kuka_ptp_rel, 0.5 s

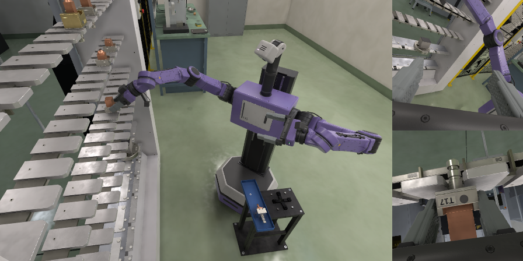R joints 132 30 51 43 59 82 -152, 717 -488 1136, 59 -58 -57, 70 71 0, 55. L joints 136 71 72 105 14 -67 162, 446 149 1157, 7 -99 -14, -91 -13 39, 94. Torso joints 568. Camera 1131 328 1706, -59 -46 -66, -61 79 0

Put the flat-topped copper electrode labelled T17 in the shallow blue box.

R: PTP_REL {A1 3.22, A2 2.03, A3 -1.24, A4 6.92, A5 -1.80, A6 1.66, A7 3.05}
R: GRIP(44.6)
L: PTP_REL {A1 0.09, A2 0.14, A3 0.02, A4 0.13, A5 -0.04, A6 0.00, A7 0.07}
